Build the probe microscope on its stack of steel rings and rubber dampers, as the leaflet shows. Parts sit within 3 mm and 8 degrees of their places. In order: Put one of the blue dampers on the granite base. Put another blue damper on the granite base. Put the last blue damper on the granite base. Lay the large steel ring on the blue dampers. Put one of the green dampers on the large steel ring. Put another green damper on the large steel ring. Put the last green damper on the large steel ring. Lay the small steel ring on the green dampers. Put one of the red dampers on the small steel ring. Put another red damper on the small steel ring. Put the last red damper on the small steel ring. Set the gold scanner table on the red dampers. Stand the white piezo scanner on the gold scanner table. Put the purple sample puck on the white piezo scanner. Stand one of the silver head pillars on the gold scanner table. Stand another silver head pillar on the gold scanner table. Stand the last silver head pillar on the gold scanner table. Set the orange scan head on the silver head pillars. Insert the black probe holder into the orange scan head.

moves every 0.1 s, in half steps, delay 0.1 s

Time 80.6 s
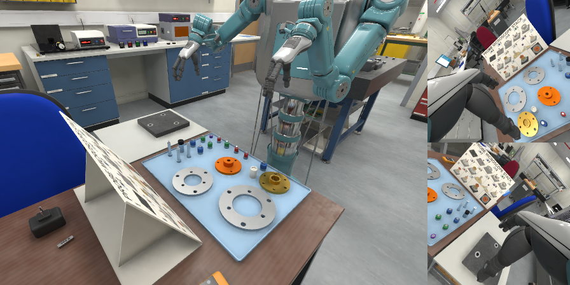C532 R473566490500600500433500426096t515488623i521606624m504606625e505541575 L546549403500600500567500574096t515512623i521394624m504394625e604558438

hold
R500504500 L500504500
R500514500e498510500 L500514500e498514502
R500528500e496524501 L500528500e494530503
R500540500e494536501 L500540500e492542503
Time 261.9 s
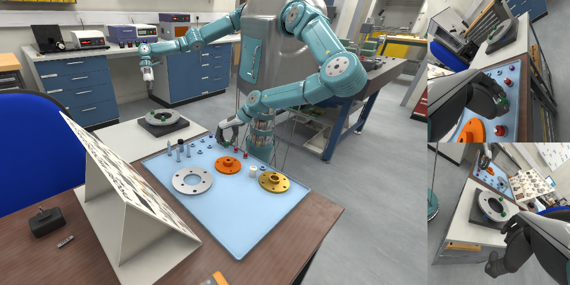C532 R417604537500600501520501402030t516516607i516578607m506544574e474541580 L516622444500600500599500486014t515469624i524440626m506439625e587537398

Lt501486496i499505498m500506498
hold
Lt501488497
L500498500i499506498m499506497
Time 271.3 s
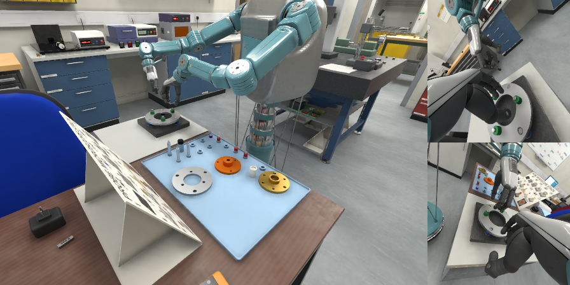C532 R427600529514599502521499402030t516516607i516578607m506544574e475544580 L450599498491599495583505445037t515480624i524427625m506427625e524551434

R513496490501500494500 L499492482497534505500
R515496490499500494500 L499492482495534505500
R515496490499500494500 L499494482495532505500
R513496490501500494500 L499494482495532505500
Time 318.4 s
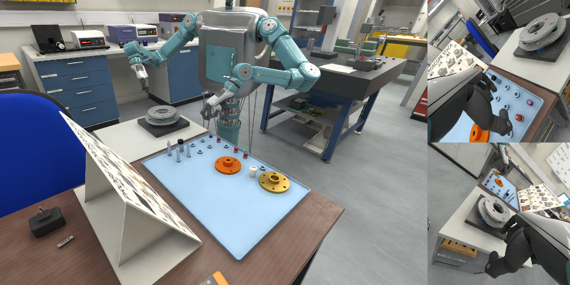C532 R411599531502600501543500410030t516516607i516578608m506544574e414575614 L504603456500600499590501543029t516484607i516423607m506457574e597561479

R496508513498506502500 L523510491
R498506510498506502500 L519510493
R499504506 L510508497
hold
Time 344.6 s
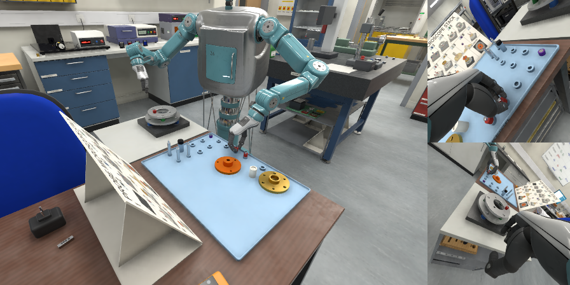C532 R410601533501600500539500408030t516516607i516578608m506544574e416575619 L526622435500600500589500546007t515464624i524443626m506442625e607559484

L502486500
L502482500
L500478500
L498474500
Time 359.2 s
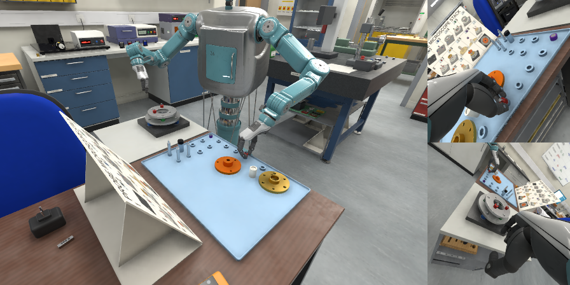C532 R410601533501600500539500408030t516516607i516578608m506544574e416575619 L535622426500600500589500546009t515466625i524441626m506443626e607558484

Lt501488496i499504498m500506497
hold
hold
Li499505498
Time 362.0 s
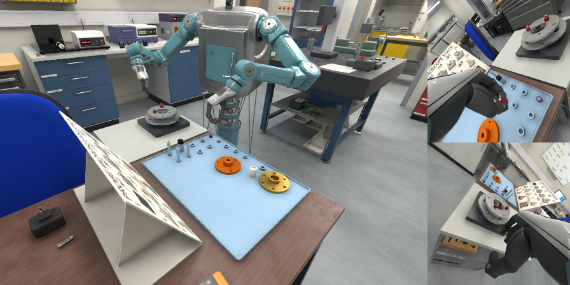C532 R410601533501600500539500408030t516516607i516578608m506544574e416575619 L502598450501600500594499534007t515465624i524441625m507443625e595559477

L429500551500508500500
L427500553500508500500
L429500553500508502500
L431502553500508502500
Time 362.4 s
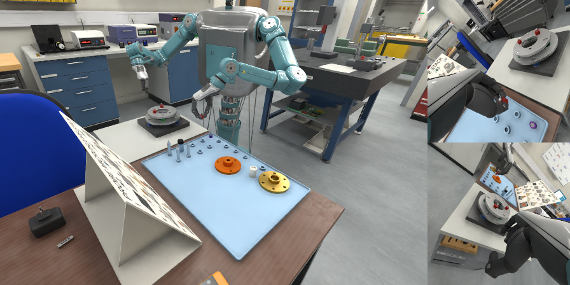C532 R410601533501600500539500408030t516516607i516578608m506544574e416575619 L487598461501600500596499529007t515465624i524441625m507443625e582564476

L433502551500508500500
L436502548500508500500
L438500546500508500500
L442500547500508500500
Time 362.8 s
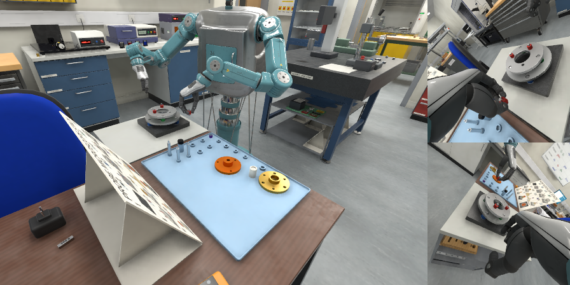C532 R410601533501600500539500408030t516516607i516578608m506544574e416575619 L473599472500600500597499523007t515465624i524441625m507444625e569568477

L442498545500508500500
L444500545500506500500
L448500542500506502500
L451500540e453498509
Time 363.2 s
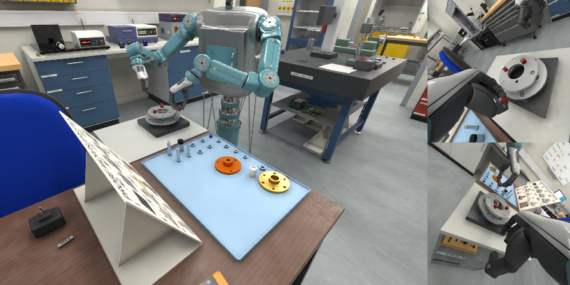C532 R410601533501600500539500408030t516516607i516578608m506544574e416575619 L461599481501600500598499518007t515465624i524441625m507444625e556569480

L455506535500502500500
L458514533
L466520527
L471520525
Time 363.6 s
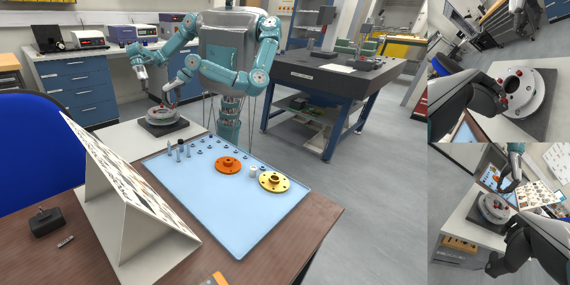C532 R410601533501600500538500408030t516516607i516578608m506544574e416575619 L452601488501600500599499517007t515465624i524441625m507444625e546570482

L482512515
hold
hold
hold
L502500498
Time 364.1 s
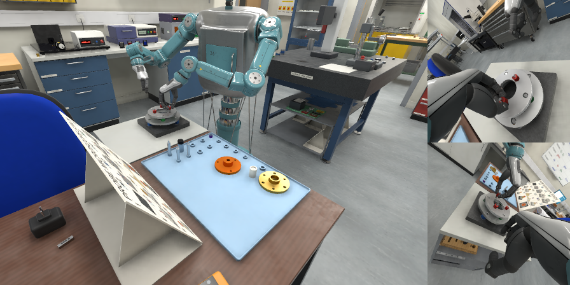C532 R410601533501600500539500408030t516516607i516578608m506544574e416575619 L449603491501600500599499517007t515465624i524441625m507444625e543571485

L501500496
L501502494
L499502494
L499504496
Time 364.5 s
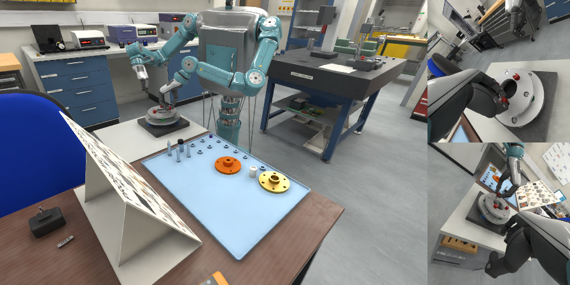C532 R410601533501600500539500408030t516516607i516578608m506544574e416575619 L449603490501600500599499517007t515465624i524441625m507444625e543571485

L500506498
L500508500
L500506500
L500506500
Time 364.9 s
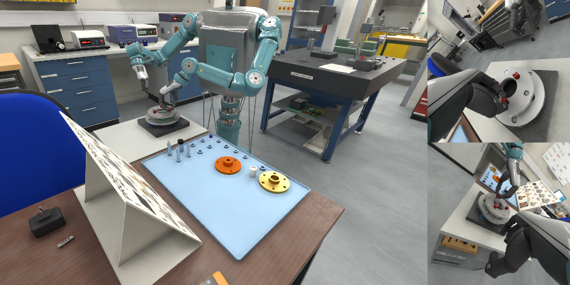C532 R410601533501600500539500408030t516516607i516578608m506544574e416575619 L449604490501600500599499517007t515465624i524441625m507444625e543571485

L500508500
L500510500
L500500500t501488496i498506498m499505497
Lt501487496m499506497
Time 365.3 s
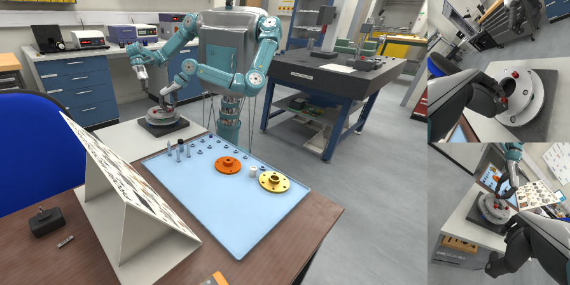C532 R410601533501600500539500408030t516516607i516578608m506544574e416575619 L449606490501600500599499517007t515465624i524441625m507444625e544571485

hold
hold
hold
hold
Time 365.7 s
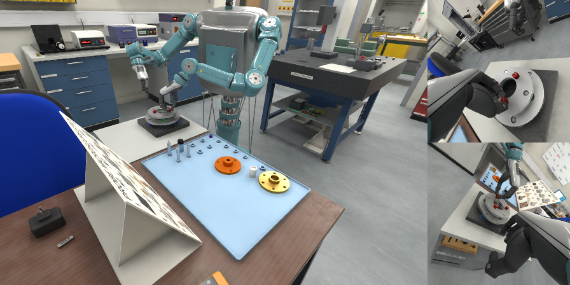C532 R410601533501600500539500408030t516516607i516578608m506544574e416575619 L449605490501600500599499517007t516464624i524441625m506444625e543571485

Lt501488496m500505498
Lt500491497i499505498m500504498
L500500500
hold
hold
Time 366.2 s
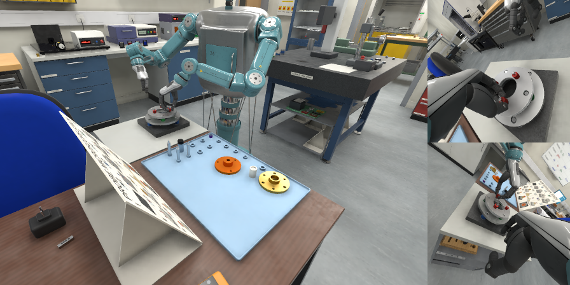C532 R410601533501600500539500408030t516516607i516578608m506544574e416575619 L449605490501600500599499517007t515465624i524441625m506444625e543571485

L498502500
L498504500
L500506502
L500506500
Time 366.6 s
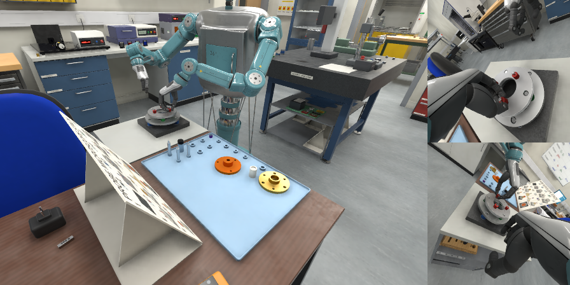C532 R410601533501600500539500408030t516516607i516578608m506544574e416575619 L449605490501600500599499517007t515465624i524441625m506444625e543571485

L500506500
L500506502
L500506500
L500506500
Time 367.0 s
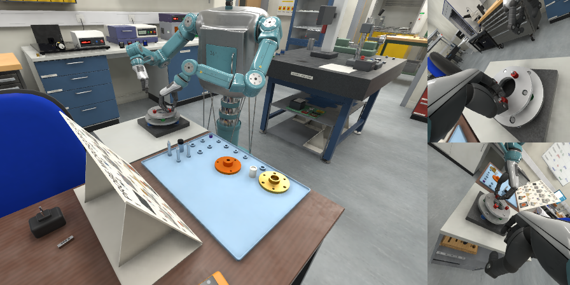C532 R410601533501600500539500408030t516516607i516578608m506544574e416575619 L449606490501600500599499517007t515465624i524441625m506444625e543572485

Lt500488496i499506498
Lt500487496m500505498
L500500500t500485495i499507498
hold
hold
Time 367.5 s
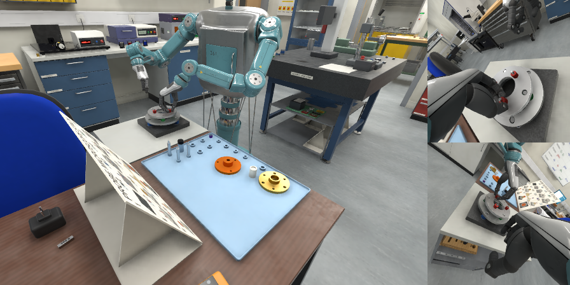C532 R410601533501600500539500408030t516516607i516578608m506544574e416575619 L449606490501600500599499517007t515465624i524441625m506444625e544572485

Lm499506497
hold
hold
Lt501492498i499504499m500504499
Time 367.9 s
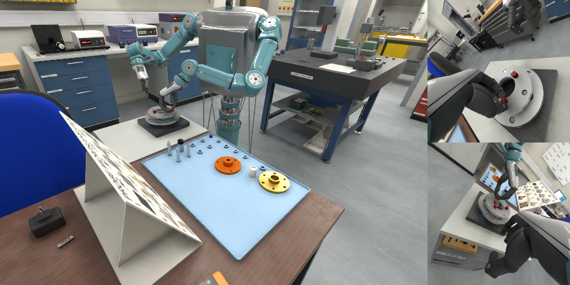C532 R410601533501600500539500408030t516516607i516578608m506544574e416575619 L449606490501600500599499517007t515464624i524441625m506444625e544572485

Lt500499500i500501500m501500500
Lt500501500i500499500m501499500
Lt500501500i500498500m500498500
Lt500502500i500497500m500498500
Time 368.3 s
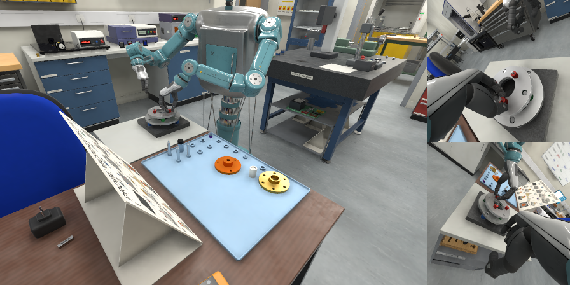C532 R410601533501600500539500408030t516516607i516578608m506544574e416575619 L449606490501600500599499517009t515466624i524440625m506443625e543572485

Lt500502500i500497500m500497500
Lt500507500i500493500m500489500
Lt500510500i500491500m500487500
Li500493500
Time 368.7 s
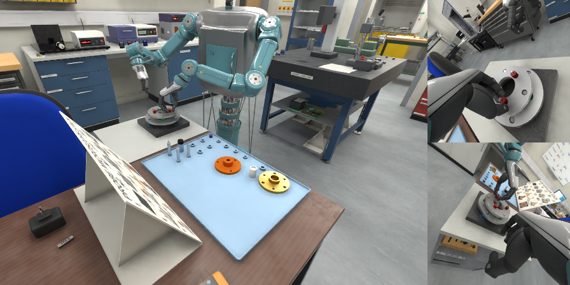C532 R410601533501600500539500408030t516516607i516578608m506544574e416575619 L449606490501600500599499517016t515469624i524436625m506439625e543572485

hold
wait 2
Lt501500500
hold
hold
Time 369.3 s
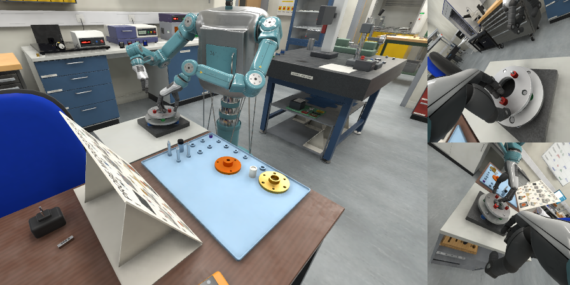C532 R410601533501600500539500408030t516516607i516578608m506544574e416575619 L449606490501600500599499517033t515477624i524430625m506429625e543572485

L500496500
L502490500
L502482500
L500478498
L500474498
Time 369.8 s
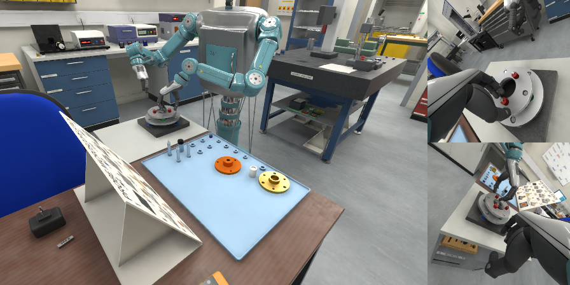C532 R410601533501600500539500408030t516516607i516578608m506544574e416575619 L449604490501600500599499517033t515477624i524430625m506429625e543571485

L502472498
L510478488
L521488479t500503500i500497500m500497500
L530492471t500509500i500491500m500492500
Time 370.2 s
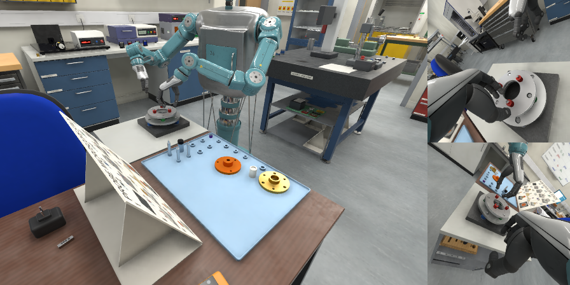C532 R410601533501600500539500408030t516516607i516578608m506544574e416575619 L450599489501600500599499517033t515477624i524430625m506429625e543569483

L534494469t500510500i500490500m500490500
L537496466t500508500
L541498462
L543498461500492500500m500499500
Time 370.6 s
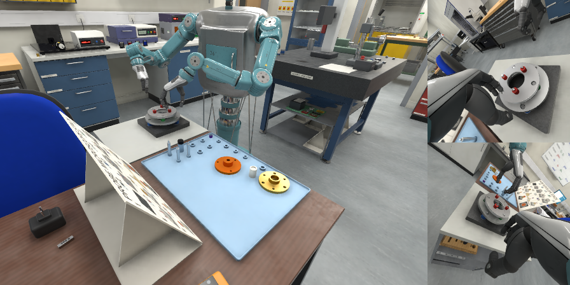C532 R410601533501600500539500408030t516516607i516578608m506544574e416575619 L457598482500600500599500517051t515486624i524420625m506419625e550569480

L544500459500484500500
L548500456500478500500
L552500454500478500500
L551500450500476500500
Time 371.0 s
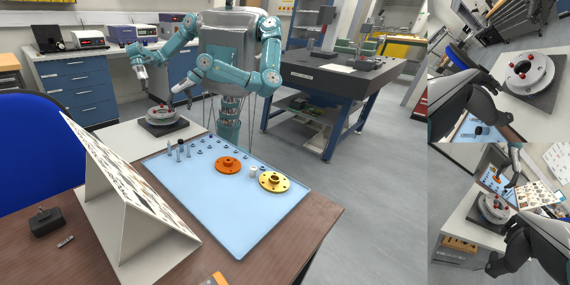C532 R410601533501600500539500408030t516516607i516578608m506544574e416575619 L466597474500600500596500526053t515488624i524419625m506418625e560569478

L551502450500476500500
L553502448500474498500
L554500445500474498500
L556502445500474500500
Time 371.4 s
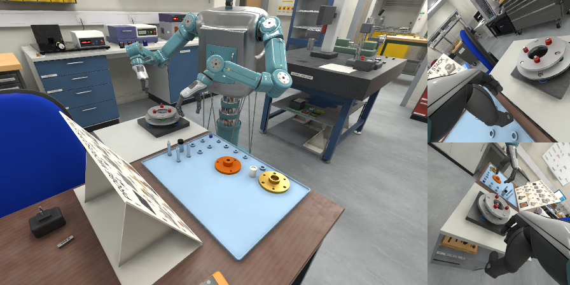C532 R410601533501600500539500408030t516516607i516578608m506544574e416575619 L477597463500600500590500543054t515488624i524419625m506418625e569568477

L558504445500474500500e550488497
L562504444500472500500
L562500442498472500500
L562500442498472500500
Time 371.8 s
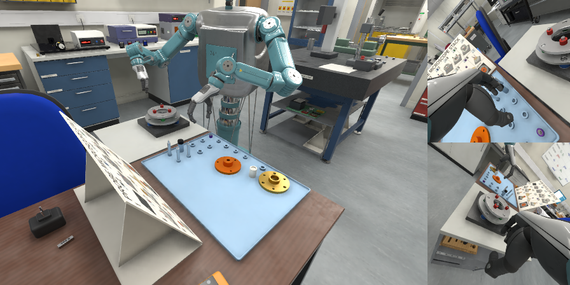C532 R410601533501600500539500408030t516516607i516578608m506544574e416575619 L490598451500600500580500560054t515488624i524419625m506418625e580566477

L562500442500472500500
L562502438500470500500
L560502438500470498500
L560502440500472498500
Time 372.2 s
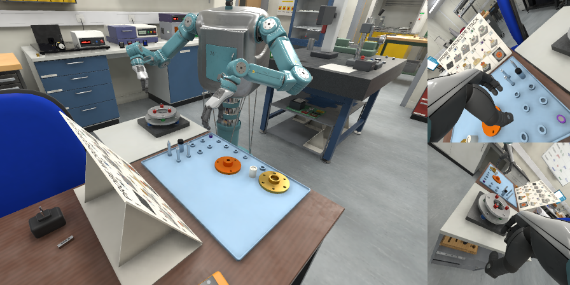C532 R410601533501600500539500408030t516516607i516578608m506544574e416575619 L503598439500600500566500575054t515488624i524419625m506418625e588564478

L560500442500472500500
L560500442500472500500
L560500442498472500500
L560500442498472500500
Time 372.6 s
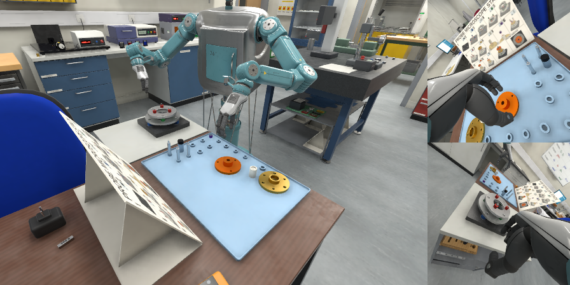C532 R410601533501600500539500408030t516516607i516578608m506544574e416575619 L516598427500600500549500587054t515488624i524419625m506418625e593562478

L562502442500472500500
L560504444500474500500
L559506447500474498500e510486497
L557504447500474498500
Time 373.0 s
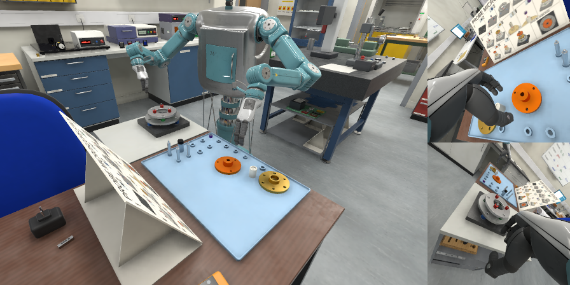C532 R410601533501600500539500408030t516516607i516578608m506544574e416575619 L528599415499600500531500595054t515488624i524419625m506418625e597560478

L553502450498474500500
L552506454498478500500
L550512456498482500500
L545524461500488500500
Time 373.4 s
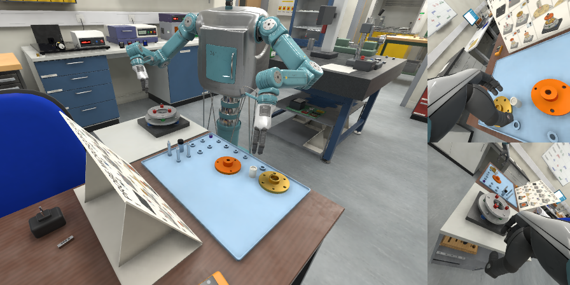C532 R410601533501600500539500408030t516516607i516578608m506544574e416575619 L540600404500600500513500599054t515488624i524419625m506418625e598558478

L537536466
L532540471
L528540474
L524538474
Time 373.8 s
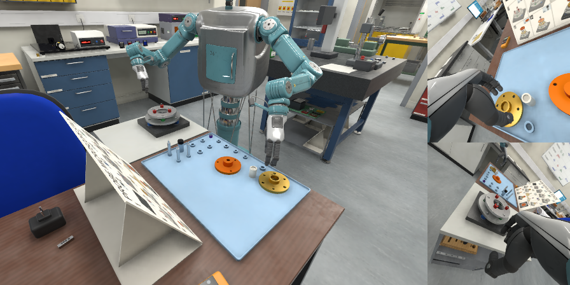C532 R410601533501600500539500408030t516516607i516578608m506544574e416575619 L548606397500600500508500600054t515488624i524419625m506418625e597558478

L523536476
L519534479
L516530483
L511518490
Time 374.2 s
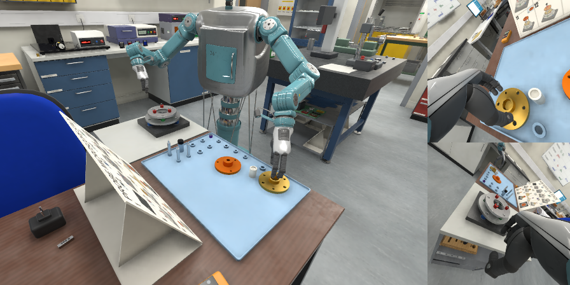C532 R410601533501600500539500408030t516516607i516578608m506544574e416575619 L553614392500600500508500600054t515488624i524419625m506418625e594560478

hold
L500502500
hold
hold
hold
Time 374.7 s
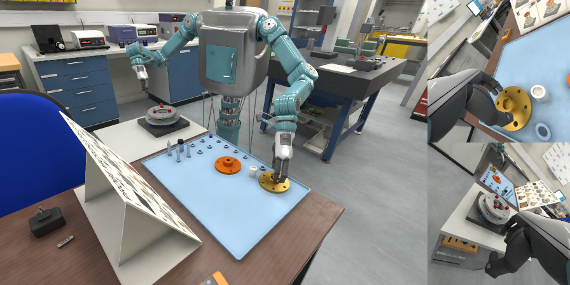C532 R410601533501600500539500408030t516516607i516578608m506544574e416575619 L554616390500600500508500600054t515488624i524419625m506418625e593561477

L500506502
L500514502500498498500
L498522502
L498522500
L500520500
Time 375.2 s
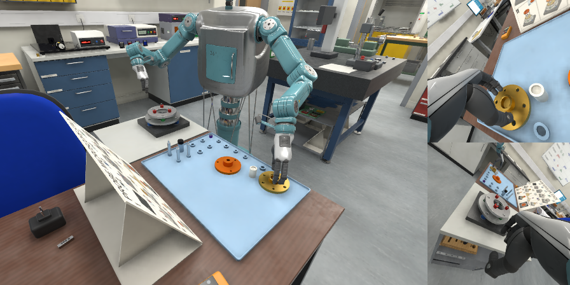C532 R410601533501600500539500408030t516516607i516578608m506544574e416575619 L554619391501600500507500600054t515488624i524419625m506418625e592562478

L500516500
L500510500
hold
hold
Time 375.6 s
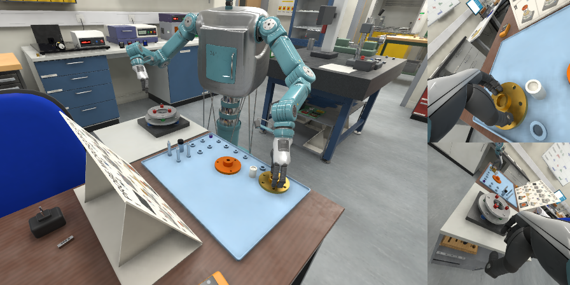C532 R410601533501600500539500408030t516516607i516578608m506544574e416575619 L554622391501600500507500600054t515488624i524419625m506419625e591563478

Lt500497500i500503500m500503500
Lt500494500i500505500m500505500
hold
Lt500495500i500505500m500505500
Lt500496500i500505500m500505500
Lt500496500m500505500
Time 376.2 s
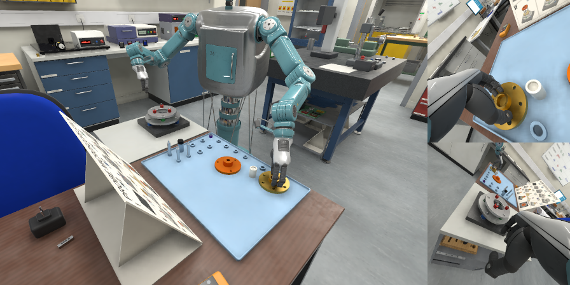C532 R410601533501600500539500408030t516516607i516578608m506544574e416575619 L554622391501600500507500600044t515483624i524424625m506424625e591563478

Lt500496500i500505500m500505500
L500502500t500496500i499500500m500505500
Lt500496500m500499500
Lt500496500i500499500
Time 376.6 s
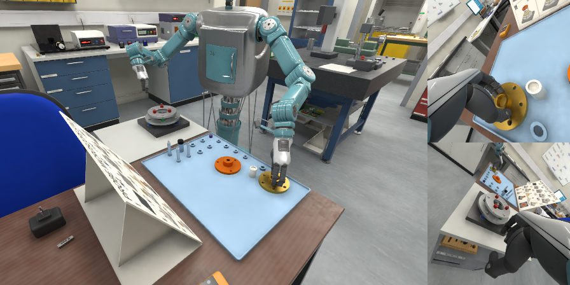C532 R410601533501600500539500408030t516516607i516578608m506544574e416575619 L554622390501600500507500600035t515479624i524428625m506429626e591563478

Lt500495500
Lt500495500
Lt500498500
Lt501490498i499505499m500505499
Lt501480494i499510498m500510497
Lt502472491i498514497m500514496
L500502498500500500500t502474491
Lt503473491i498514497m500513496
hold
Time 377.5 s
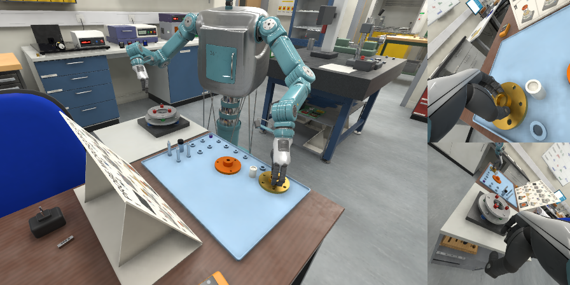C532 R410601533501600500539500408030t516516607i516578608m506544574e416575619 L554622391501600500507500600030t515474624i524429625m506429625e591563478

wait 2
L500500500
L500498500
L500496500
L500494498
L500492498
L500490498
L500488498
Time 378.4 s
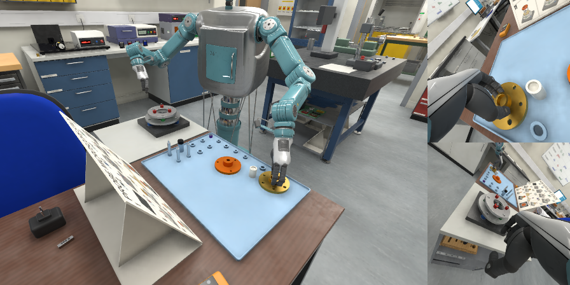C532 R410601533501600500538500408030t516516607i516578608m506544574e416575619 L554622390501600500507500600030t515474624i524429625m507429625e591563478

hold
L498490500
hold
hold
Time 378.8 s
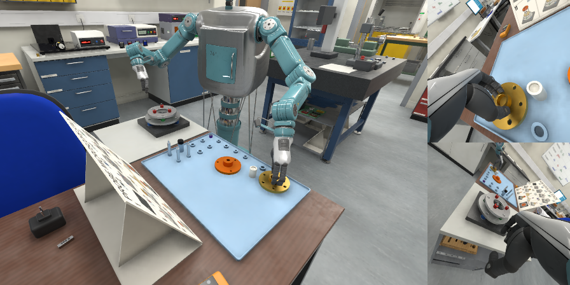C532 R410601533501600500539500408030t516516607i516578608m506544574e416575619 L554621390501600500507500600030t515474624i524429625m507429625e591562478

L500494500
hold
hold
hold
